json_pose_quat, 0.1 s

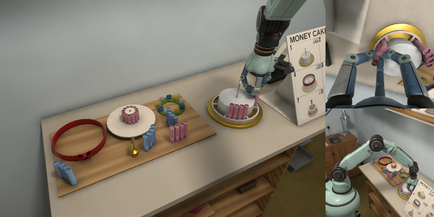R 373 -433 78, 2 -5 -100, 38 93 -4, 14, tips 0 -17 147, 11 8 146, -11 8 146. Base. Camera 70 250 552, 59 -50 -63, -66 -75 -3
{"arm": {"position": [0.373, -0.433, 0.078], "rotation": [0.015, 0.192, 0.981, -0.022], "gripper": 0.014, "thumb": [0.000, -0.017, 0.147], "index": [0.011, 0.008, 0.146], "middle": [-0.011, 0.008, 0.146]}, "base": [0.000, 0.000, 0.000]}

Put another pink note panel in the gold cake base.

{"arm": {"gripper": 0.012, "thumb": [0.000, -0.018, 0.147], "index": [0.010, 0.008, 0.146], "middle": [-0.010, 0.008, 0.146]}}
